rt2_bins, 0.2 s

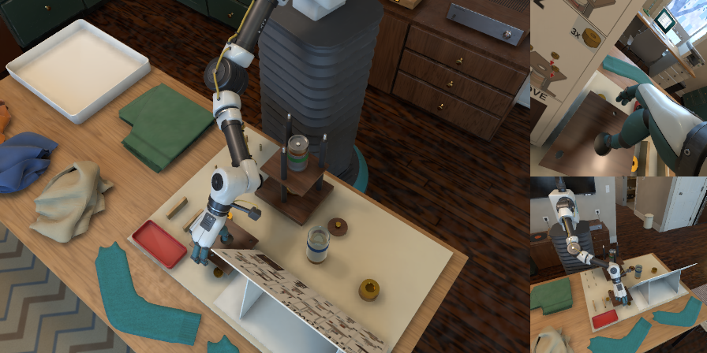R 333 -726 58, 0 0 -100, 18 -98 0, 73, tips 15 3 124, 24 90 126, 6 91 126, -10 40 66, -21 39 60. Base. Camera 858 -946 1199, -44 35 -83, 65 76 -3

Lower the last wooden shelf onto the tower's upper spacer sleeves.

0 128 129 120 128 128 128 60 128 128 128 128 128 128 128 128 128 128 128 128 128 128 128 128 128 128
